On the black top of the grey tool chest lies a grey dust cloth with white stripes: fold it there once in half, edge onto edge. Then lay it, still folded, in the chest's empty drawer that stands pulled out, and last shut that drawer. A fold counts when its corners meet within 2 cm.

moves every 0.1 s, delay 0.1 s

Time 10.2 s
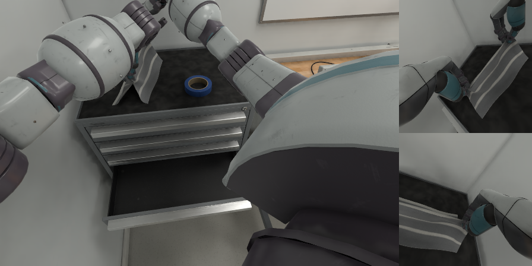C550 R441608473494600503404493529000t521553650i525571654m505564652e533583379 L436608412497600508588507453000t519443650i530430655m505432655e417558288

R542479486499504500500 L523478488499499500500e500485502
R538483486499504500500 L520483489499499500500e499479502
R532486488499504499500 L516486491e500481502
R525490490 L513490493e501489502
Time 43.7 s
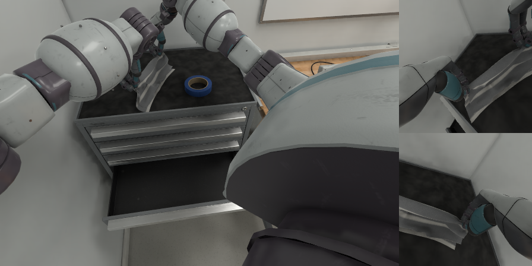C550 R454617464505600498409505542000t522555650i529570654m506565652e549589376 L437617408507600502590495457000t525443650i530426656m505437652e416557288

hold
R500500500
R500497500 L500497499
R501488499501500501500 L500488499501500501500
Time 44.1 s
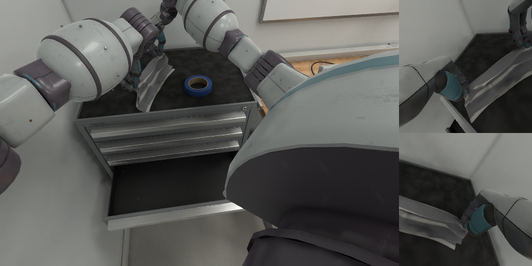C550 R454617463505600498409505542000t522555650i529570654m506565652e549589376 L437617408507600502590495457000t525443650i530426656m505437652e416557287

R502479498501500502500 L500479498501500502500
R504472497501500503500 L500472498501500503500
R504470495501501504500 L500470497501500503500
R503470493502502503500 L497470496501499503500e495481499
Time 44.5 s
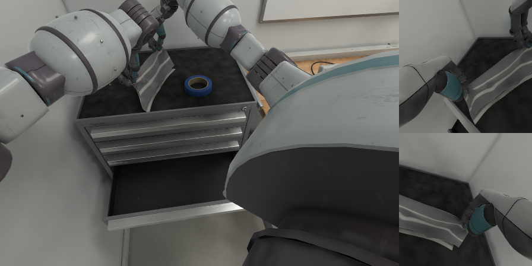C550 R455609463502600499409502542000t522555650i529570654m506565652e551587376 L437610408504600504590498457000t525443650i530426656m505437652e415554287

R502473492501502503500 L495473495500499503500e494481498
R501476492501502502500 L494477494500499503500e495484498
R500484493501502502500 L495484495499499502500
R500490497 L497490498
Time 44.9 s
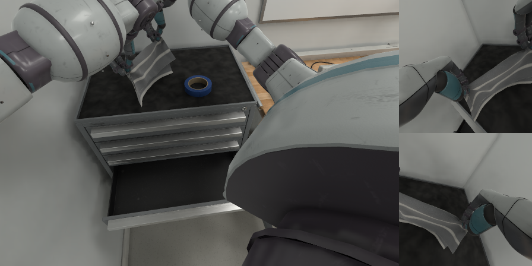C550 R455598460498600501411498545000t522555650i529570654m506565652e555585376 L435598406500600505591502458000t525443650i530426656m505437652e412547287

hold
L500501501500500501500
hold
hold
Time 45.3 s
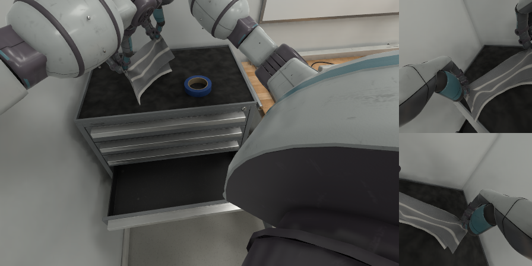C550 R455596459497600502411496546000t522555650i529570654m506565652e557585376 L434596405498600504591503459000t525443650i530426656m505437652e412545286

hold
hold
hold
hold
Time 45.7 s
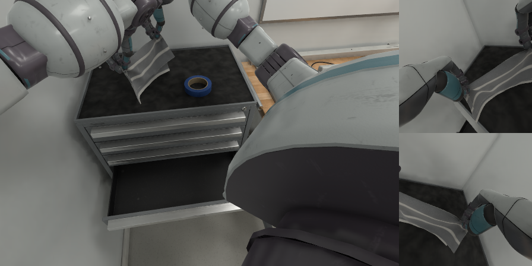C550 R455596459497600502411496546000t522555650i529570654m506565652e556585376 L434596405498600504591504459000t525443650i530426656m505437652e412545287

hold
hold
hold
hold
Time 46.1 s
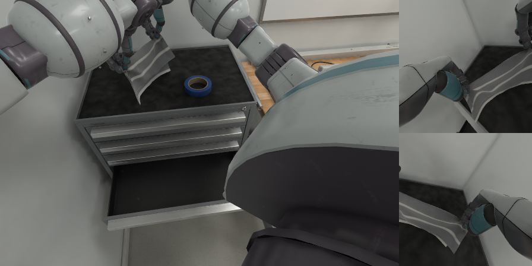C550 R455596459497600502411496546000t522555650i529570654m506565652e557585376 L434596405498600504591504459000t525443650i530426656m505437652e412545286

hold
hold
hold
hold
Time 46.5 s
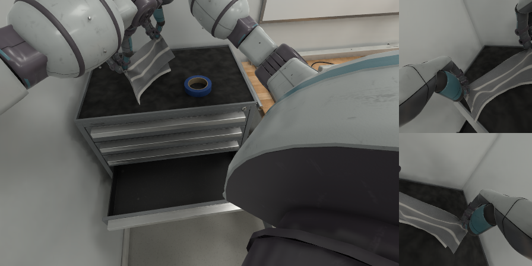C550 R455596459497600502411496546000t522555650i529570654m506565652e556585376 L434596405498600504591504459000t525443650i530426656m505437652e412545286

hold
hold
R499500501 L499500501
R494502507 L494502506501502499500
R489504513 L489504512501504499500
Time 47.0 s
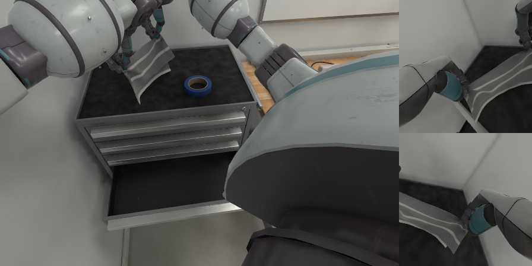C550 R455596459497600502411496546000t522555650i529570654m506565652e556585376 L434596406498600504591504459000t525443650i530426656m505437652e412545287

R487511513 L487512513501504499500
R490518509 L491518510
R496522505 L495521505501501500500
R499520502 L499519502
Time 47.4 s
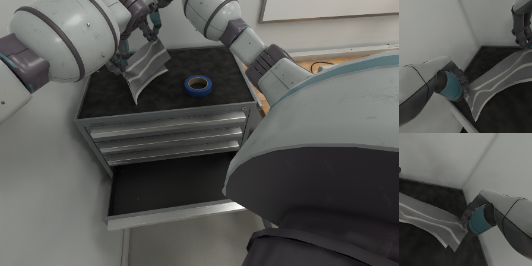C550 R451601464497600501411497546000t522555650i529570654m506565652e550585377 L430602410500600505589503455000t525443650i530426656m505437652e413548287

R500516500 L500516500e499506499
R500512499 L500512499
R500506500 L499506500
hold
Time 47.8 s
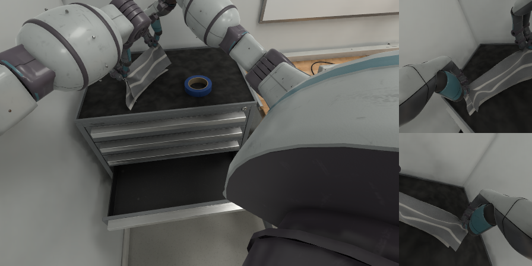C550 R451607464497600502411496546000t522555650i529570654m506565652e550588376 L430607410499600506589503454000t525443650i530426656m505437652e413551286

hold
hold
hold
hold
hold
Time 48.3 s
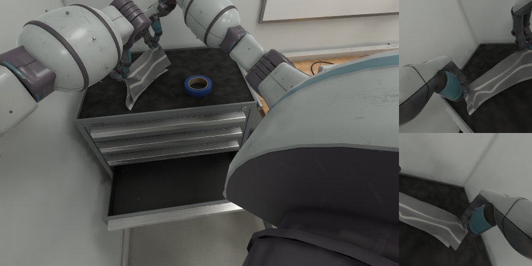C550 R451607464497600502411496546000t522555650i529570654m506565652e550588376 L430608410499600506589503454000t525443650i530426656m505437652e413551286

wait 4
R499500497 L499500498499499501500
R498501494 L498500495497499502500
R497501492 L497501493496499502500
R496501491 L497501491495498502500
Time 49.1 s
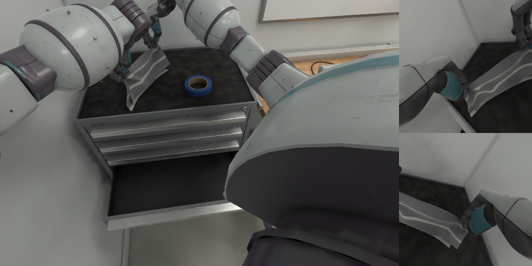C550 R450608463497600502411496546000t522555650i529570654m506565652e551589375 L429608409497600503589504455000t525443650i530426656m505437652e413551287

R496501492 L497501492496498502500
R497501493 L498501494497498501500
R499501496
L500500499
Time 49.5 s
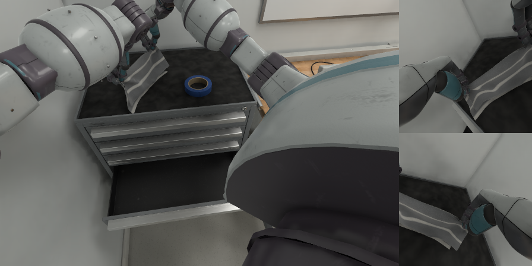C550 R449608460497600502411496546000t522555650i529570654m506565652e552590375 L428608406496600498590503458000t525443650i530426656m505437652e414551287

hold
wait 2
R500504500500500501500 L501504499500500501500
R500508500501500502500 L502509499501500502500
R500513500502500503500 L503513499502500504500
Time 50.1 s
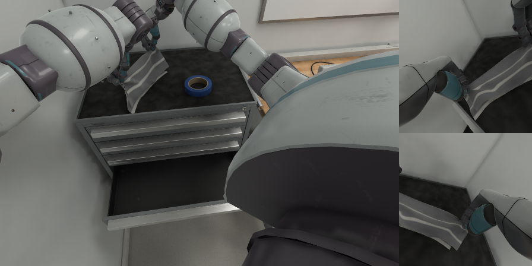C550 R449609460496600502411495546000t522555650i529570654m506565652e552590375 L428609406495600498590504458000t525443650i530426656m505437652e414551287

R498515501503500505500 L502514499503500506500
R493517503503500506500 L499516500503500507500
R489518504503500507500 L495518502503500507500e503519499
R485519505503500507500 L491519504503500506500e503522498
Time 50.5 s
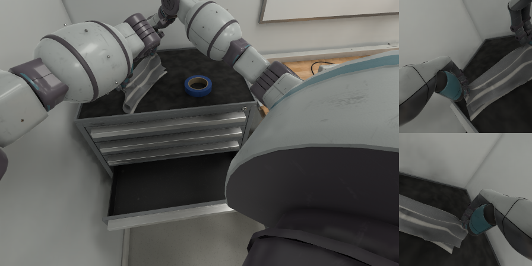C550 R446615460488599506412487545000t522555650i529570654m506565652e554595372 L428615406486599502590514458000t525443650i530426656m505437652e414554287

R484522505503500506500 L488521505504500505500e502523496
R485519506503500505500 L485519505504501504500e501522495
R488518505 L485519505503501503500e501519496
R490517503 L487517504501500501500
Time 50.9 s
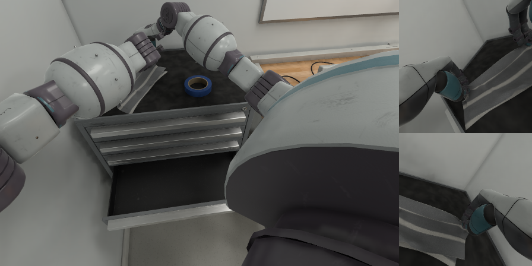C550 R440624463481598509413478545000t522555650i529570654m506565652e551601369 L422624408480598507588521458000t525443650i530426656m505437652e415564285

R492513502500500499500 L490513504501500499500
R494508502499500498500 L492508503501500498500
R497505501 L495506501500500497500
R499503500500500499500
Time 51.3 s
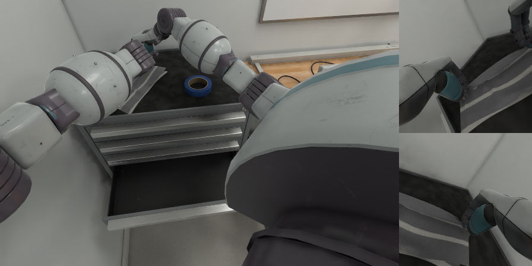C550 R437628464482598509413480545000t522555650i529570654m506565652e546602369 L418629410481598508589520458000t525443650i530426656m505437652e416567285

L499500500
hold
hold
L500500500
hold
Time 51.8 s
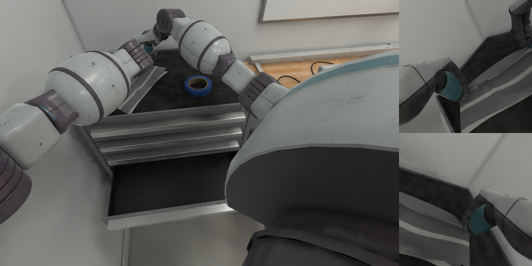C550 R437629464483598509413481545000t522555650i529570654m506565652e546602369 L418629410483598508589519458000t525443650i530426656m505437652e416568285

R499499501499500498500 L498500501500500499500
R496499502498499496500 L494500502499499496500
R492500503497498494500t504525488i500478491m501493497 L491500503497499494500t501476488i499528488m501506497
R491502503497499493500t502512495i500486495m501498499 L491501504497499493500t499489495i499518493m501500499
R492501503497500494500t500494502i500499500m500506502 L492501504498500494500t497506502i500507498m500493502
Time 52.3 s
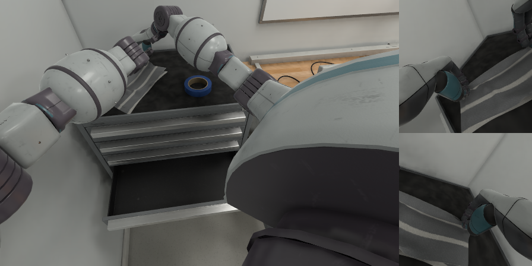C550 R435629465488599506411486544000t522555650i529570654m506565652e541599371 L416629410487599505590514459000t525443650i530426656m506437652e416568285

R495500502498500495500t499489503i500503500m500508502 L493500502498500495500t497514503i500501499m500490503
R496498501498500496500t499488503m500508502 L495499502498500496500t496514503i500503498
R497498501499500497500t500487502i500506500m500507501 L496498502499500497500t497515502i500497499m500491502
R498498501t500495500i500503500m500503500 L498498501t499505501i500498500m500498500
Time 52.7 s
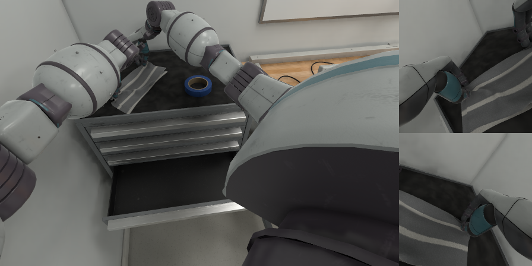C550 R433629465495600502410495544006t521546653i530572654m506572654e535596373 L413629411495600502591505459005t522454653i530429655m506429654e417567286

R499498501500500499500t500496500i500505501m500504500 L498498500t500504500i500495501m500496500
R499495500t500499500i500502501m500501500 L499496501t501500499m500499499
R499494500t500496500i500505500m500505500 L499494501t500504500i500494500m500495500
R500493500t500498500i500502500m500502500 L501492500t500501500i500498500m500499500
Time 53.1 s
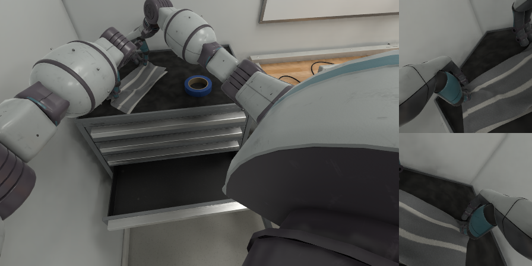C550 R433628466497600502410496544017t521539653i530577655m506577654e533594374 L412628412496600502591504459016t521461653i530424655m506424655e417567286

R501491499t500495500i500505500m500505500 L501491499t500504500i500496500m500496500
R503489500t500498500i500501500m500501500 L503490498t500502500i500498500m500498500
R508490503500501500500t500495500i500504500m500504500 L506490497500499500500t500505500i500495500m500494500
R515492506t500498500i500502500m500502500 L511492494500498500500t500502500i500499500m500498500e497494501
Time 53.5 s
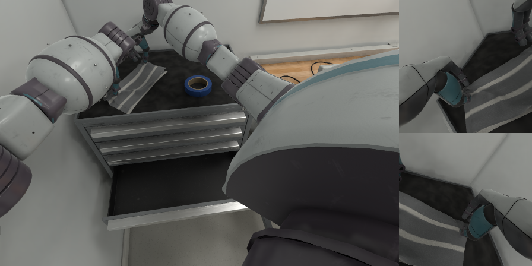C550 R433624466497600502410496544026t521535653i530581655m506581654e534593374 L413624411496600502591504459023t521464653i530420655m506420654e416565286

R523495509500502500500t500495500i500505500m500505500 L516495492499497500500t500504500i500496500m500496500
R526498510500502500500t500494500i500507500m500507500 L519498491499497500500t500506500i500494500m500494500
R524502510499502500500 L519501491500497500500t500507500i500493500
R517502508 L513502493m500496500
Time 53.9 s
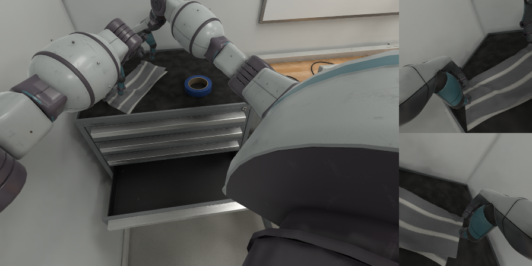C550 R441622469497600502411496546035t521530653i530586655m506586654e539592375 L419622408496600501592504462032t521468653i530416655m506415655e415564285

R507501503i500501500m500501500 Lm500498500
L500501499499500499500
R500500500
hold
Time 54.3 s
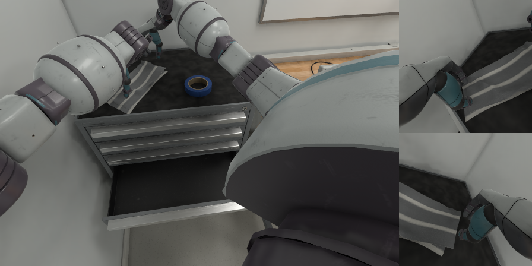C550 R446622471497600501412497547042t521527653i530589655m506589654e541592375 L422623406496600502593504464042t521473653i530411655m506411655e415565285

L501500501
R500502499501500500500 L500501501
R500509497503496497500 L499507505499500500500
R501516495505493494500 L498514509498500499500
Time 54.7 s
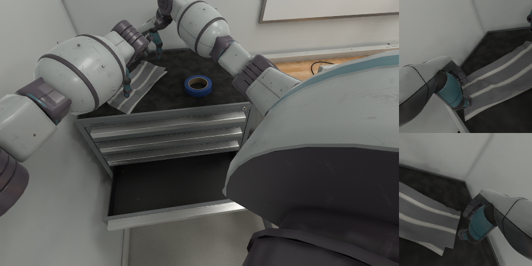C550 R446622471497600502412497547042t521527653i530589655m506589654e541592375 L423623407497600501593503464042t521473653i530411655m506411655e415565285

R501519496504495496500e504502499 L500517508498500499500
R501519499e504503498 L500516504
R501514500e501504498 L500512501
R500511498e500504499 L500510499
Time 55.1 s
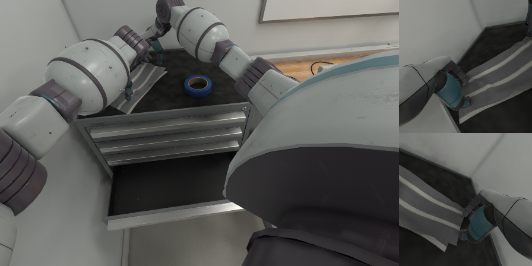C550 R446630470502600507409499541042t521527653i530589655m506589654e543593374 L422629409498600498593501464042t521473653i530411655m506411655e421567287

R502505497e504503499 L499506499
R505504496 L500504500
R508504495
R509504494
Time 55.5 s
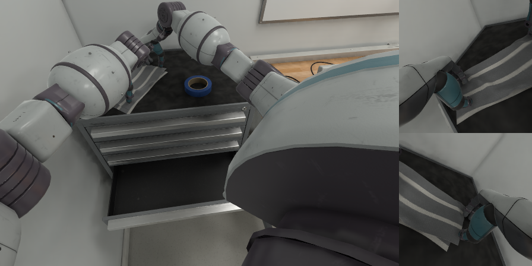C550 R447632469501600507409498541042t521527653i530590655m506589654e545595374 L422632409498600499593502464042t521473653i530411655m506411655e421569288

R507504492i500499500 Lt501501500
R505503491
R503503490i500498500
R502503491t501499500
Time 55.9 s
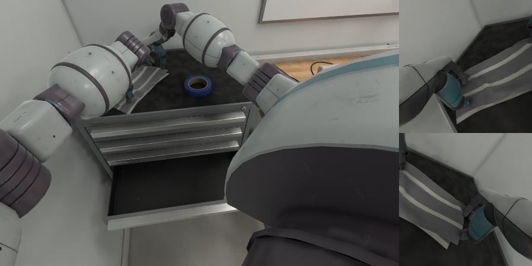C550 R450632466501600507409498541042t521527653i530590655m506589654e550596373 L422632409498600499593502464042t521473653i530411655m506411655e421569288

R500503492
R498503492i501499500
R497502493
R497502494
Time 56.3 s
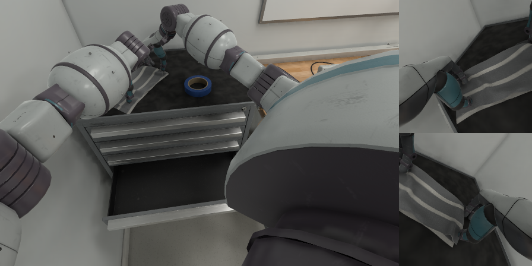C550 R450632462501600507409498541042t522526653i529588655m506589654e552597372 L422632409498600499593502464042t521473653i530411655m506411655e421569288

Lt502501501i499500499
hold
Ri500501500
hold
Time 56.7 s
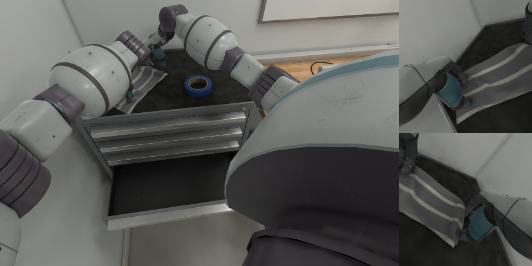C550 R449632460501600507409499541042t522526653i530588655m506589654e553597371 L422632409498600499593501463042t521473654i529411654m506411655e421569288

Lt501502500i501500501
R501503502i500501500 L500502500
R501503504
R502503506t499500500i500502500
R503503508
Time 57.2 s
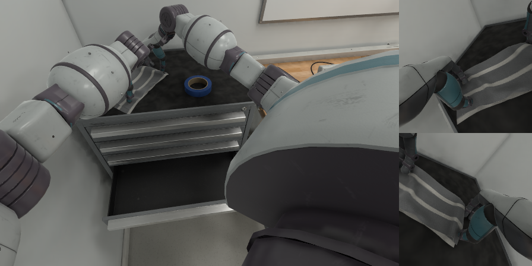C550 R449632461502600507409499541042t522526653i530589654m506589654e553597372 L422632409498600499593502464042t522474653i530411655m506411655e421569288

R503503508500500499500
R502503508 L500502500
R501503506 L500503497t500501500
R501503505 L500503495
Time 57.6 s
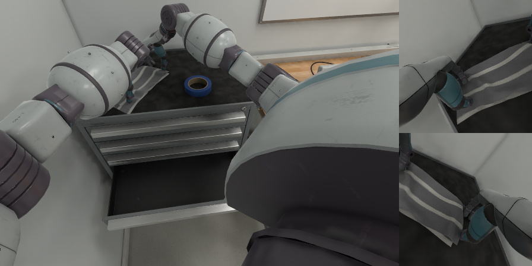C550 R450632464502600507409499541043t521526653i530589654m506589654e551596372 L422632409498600499593502464042t522474653i530411655m506411655e421569288

Ri499501501 L500503493
R501503502 L499503492t499501500
Rt500501500 L499503491
L499503493t498501500
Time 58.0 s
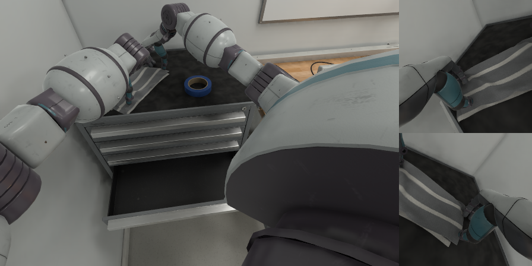C550 R450632465502600507409499541043t521526653i530589655m506589654e550596372 L422632406498600499593502464042t523473653i530411655m506411655e417570286

L499503495
L499503497
Li499500499
Rt500499500i500501500
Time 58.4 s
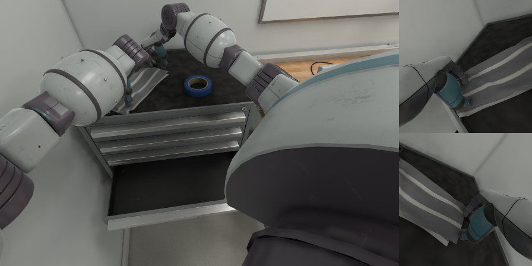C550 R450632465502600507409499541042t521527653i529589655m506589654e551596372 L422632404498600499593502464042t522473653i530411655m506411655e415571284

L499503500t498501500
Li500499500
R500503501 L499502500
R500500501 L499500500e498496501
R500496501 L499497500
R500492501i501501500 L499493500
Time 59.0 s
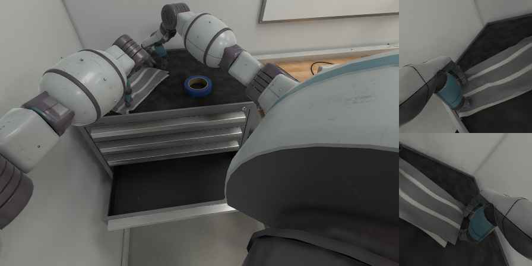C550 R451632465502600507409499541043t521526653i530589655m506589654e551596372 L422632404498600499593501464043t521474653i529411654m506411655e415570284

R499489500500499500500i501500500 L499489501500499500500t501500500
R494487499499493500500i500499500 L496487502501496500500
R488487498498486500500 L492487503503492500500t501499500
R479487498497483500500 L485488506504490499500
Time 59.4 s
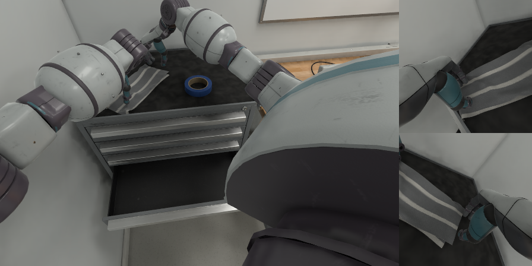C550 R450627465502600506407499537043t521526653i530590655m506589654e549594373 L421627404498600499594502466043t521474653i529411654m506411655e414568284

R474490498497482500500 L480491508504490499500
R471494497497482500500 L479495509504490499500
R472500497497482500500 L480500508504490499500
R477503497497482501500 L485503506504490500500
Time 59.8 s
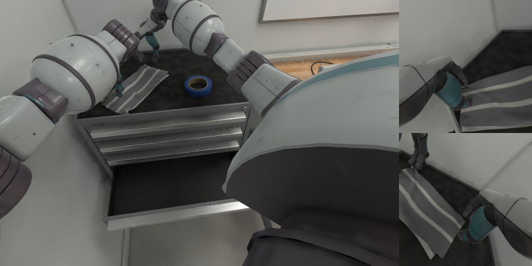C550 R440623463500600503401500512043t521526653i530589655m506589654e535589376 L414623407499600505598502480042t521473653i529410654m506411655e417566286

R483503498498484501500 L489504505503491500500
R492503499499490500500 L494503503502494500500
hold
R500500500
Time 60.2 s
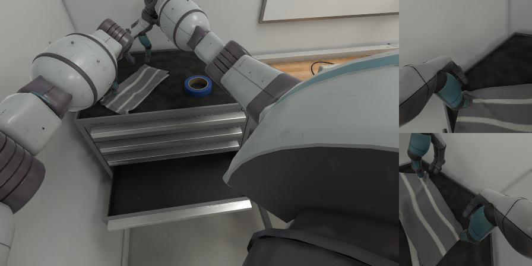C550 R432624462499600500401499490043t521526653i530589655m506589654e521583378 L409624409500600509600501493042t521473653i529410654m506411655e421566287

hold
hold
L500501500
R501502500 L500502500
